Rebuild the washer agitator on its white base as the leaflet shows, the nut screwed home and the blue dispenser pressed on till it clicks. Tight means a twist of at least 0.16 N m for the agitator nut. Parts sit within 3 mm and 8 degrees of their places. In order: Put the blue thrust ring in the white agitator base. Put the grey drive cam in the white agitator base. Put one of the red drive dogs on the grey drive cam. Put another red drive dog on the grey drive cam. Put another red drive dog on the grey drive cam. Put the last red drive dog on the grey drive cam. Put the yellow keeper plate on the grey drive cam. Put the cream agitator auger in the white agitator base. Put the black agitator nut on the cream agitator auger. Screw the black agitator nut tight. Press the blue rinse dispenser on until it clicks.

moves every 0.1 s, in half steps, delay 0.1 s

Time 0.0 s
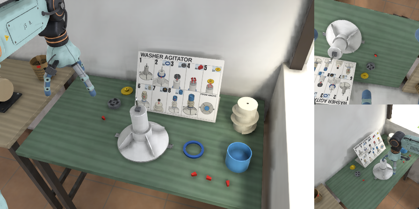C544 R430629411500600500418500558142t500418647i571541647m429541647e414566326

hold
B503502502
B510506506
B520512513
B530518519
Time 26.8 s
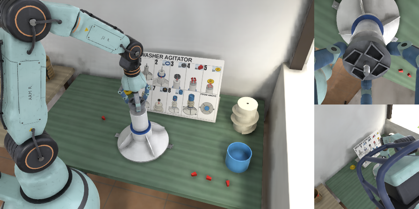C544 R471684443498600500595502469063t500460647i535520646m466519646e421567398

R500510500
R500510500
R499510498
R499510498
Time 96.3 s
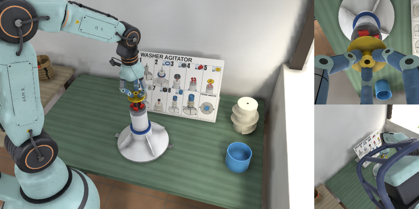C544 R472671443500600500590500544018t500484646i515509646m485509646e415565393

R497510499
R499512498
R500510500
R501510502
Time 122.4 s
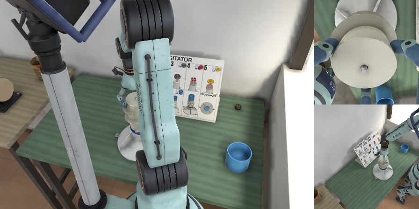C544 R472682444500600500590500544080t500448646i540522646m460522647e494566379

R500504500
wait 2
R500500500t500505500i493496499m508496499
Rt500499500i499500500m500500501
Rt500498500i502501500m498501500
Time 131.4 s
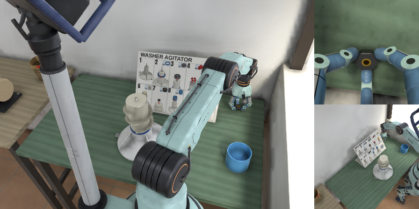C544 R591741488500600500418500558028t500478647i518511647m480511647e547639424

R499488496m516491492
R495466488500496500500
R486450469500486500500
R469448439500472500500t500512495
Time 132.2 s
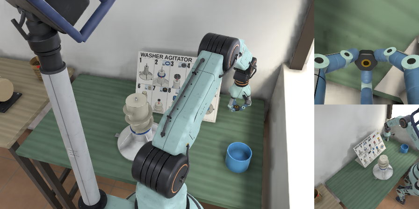C544 R581725469501600501404500529026t500479646i517511646m481511646e540604413

R430444437497450500500
R422444449499452501500
R416444460497454503500
R413444468496458501500i486490492
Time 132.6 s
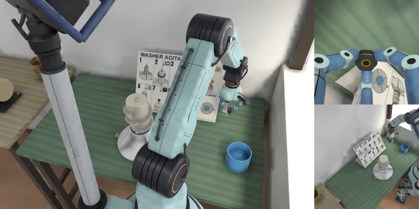C544 R565713456501600501400501493026t500479646i517511646m481511646e528587403

R408442475499460501500
R405442481499462501500
R404444486499464501500
R404444492499464501500
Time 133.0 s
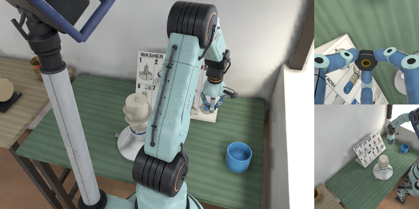C544 R545701451501600501407501464026t500479646i517510646m481511646e516575393

R404444495499464501500
R401446497499462501500
R402448499499460501500
R404446497499460501500
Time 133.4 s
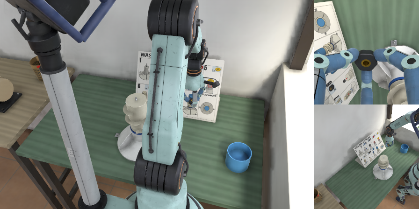C544 R523689449501600501421501439026t500479646i517510646m481511646e506569384

R402446496500464503500t500513494i487490492m515490492
R401446494500470503500
R401448494499472501500
R400448496499472501500
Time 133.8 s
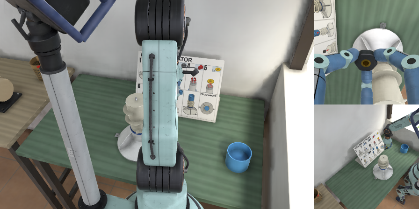C544 R502677448501600501439501421026t500479646i517510646m481511646e500565375

R400450493498468504500
R398452491498460504500
R411468488499454501500
R430494485499450501500
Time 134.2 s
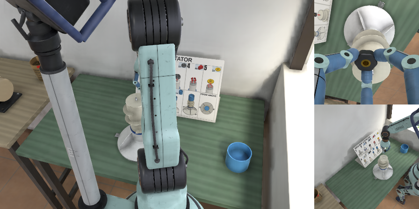C544 R480667446500600501463501407026t500479646i517510646m481511646e497564371

R455514486500460503500
R478528490500478503500i488490493m514489492
R492526494
hold
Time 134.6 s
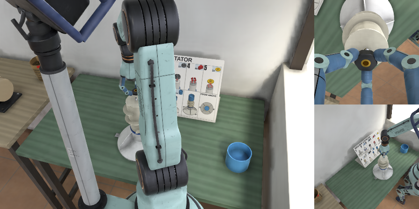C544 R472670444500600500487500401026t500479646i517510646m481511646e496564372

hold
hold
R500502500
R500506500501500499500
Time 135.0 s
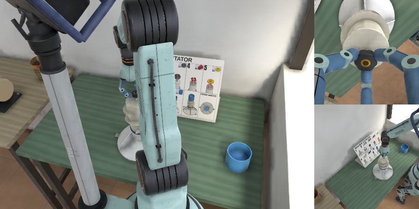C544 R472671443499600500486500401026t500479646i517510646m481511646e496564372

R501508499
R501508499
R500510500
R500510500
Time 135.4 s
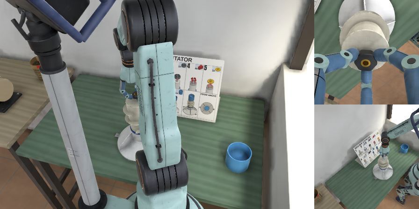C544 R472673443500600501486501401026t500479646i517510646m481511645e496564373

R500512500
R499500501
hold
hold
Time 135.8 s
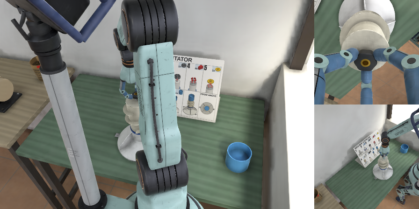C544 R472673443500600501486501401026t500478646i517510646m481510645e496564373

hold
Rm513489493
hold
hold
R500502500
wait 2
R500498500
R499500499
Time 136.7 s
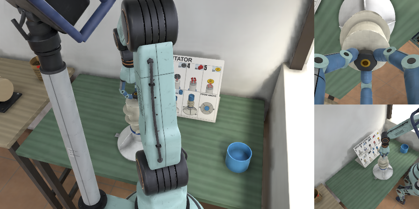C544 R472673443500600501486501401026t500478646i517510646m481510645e496564373

R499498501i489490494
R500496503
R500500503
R501502501
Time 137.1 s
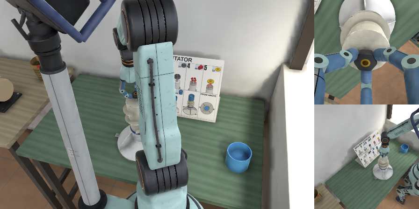C544 R472672444500600501486501401026t500478646i517509646m481510645e496564373

R500504500
R500504500
R500504500
hold
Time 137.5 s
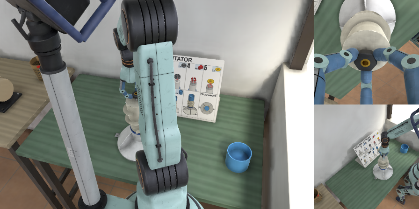C544 R472673444500600501486501401026t500478646i517509646m481510645e495564373

R500502497
R503500497
R503500497t500515494m512489494
R502498496
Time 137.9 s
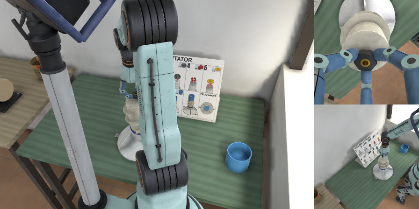C544 R472673443500600501486501401026t500478646i517509646m481510645e496564373

R499498496
R497500500
R499502501
R500504500
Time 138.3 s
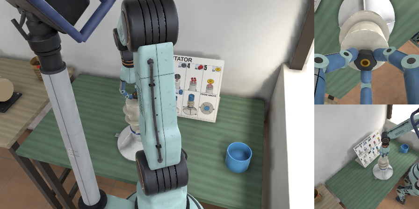C544 R472673443500600501486501401026t500478646i517509646m481510646e496564372

R500504500
R500504500
hold
R499500499
R497500500
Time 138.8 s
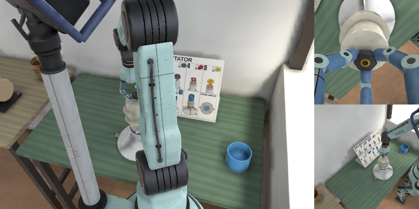C544 R472673443500600501486501401026t500478646i517509646m481510646e496564372

hold
R497498503
hold
hold
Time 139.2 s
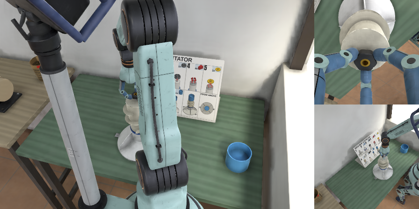C544 R471672443500600501486501401026t500478647i517509646m481510646e495564373

R501502501
R501504501
R500504500t499515493i490490494
R500504500
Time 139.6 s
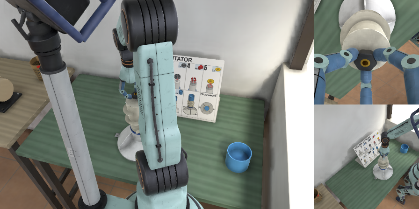C544 R472673443500600501486501401026t500478646i517509646m481510646e495564373

hold
R500502500
R500504500
hold
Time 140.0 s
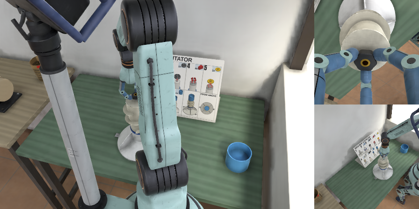C544 R472674443500600501486501401026t500478646i517509646m481510646e495564373

R501504501
hold
R500504500
R499504501
